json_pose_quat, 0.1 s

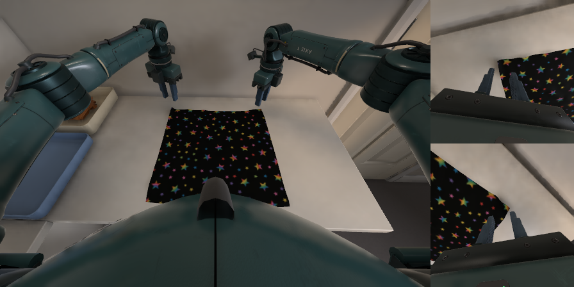R 619 -174 869, 0 0 -100, 75 -66 0, 34. L 633 172 876, 0 0 -100, -44 -90 0, 34. Base. Head 0 52. Camera 105 0 1249, 62 0 -78, 0 -100 0
{"right": {"position": [0.619, -0.174, 0.869], "rotation": [0.001, -0.911, -0.413, 0.001], "gripper": 0.034}, "left": {"position": [0.633, 0.172, 0.876], "rotation": [0.000, 0.975, -0.223, 0.001], "gripper": 0.034}, "base": [0.000, 0.000, 0.000], "head": [0.001, 0.900]}

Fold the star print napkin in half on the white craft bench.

{"right": {"position": [0.624, -0.177, 0.858], "rotation": [0.001, -0.918, -0.397, 0.001]}, "left": {"position": [0.637, 0.174, 0.867], "rotation": [0.000, 0.957, -0.291, 0.001]}, "head": [0.003, 0.898]}
